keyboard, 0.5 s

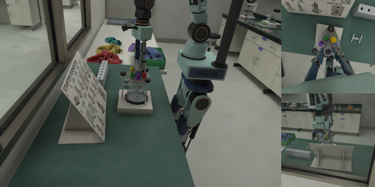R 22 384 983, 0 100 0, -46 0 89, 36. Base. Camera 642, 4 50 87, 100 -8 0

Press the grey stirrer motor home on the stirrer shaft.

> z14
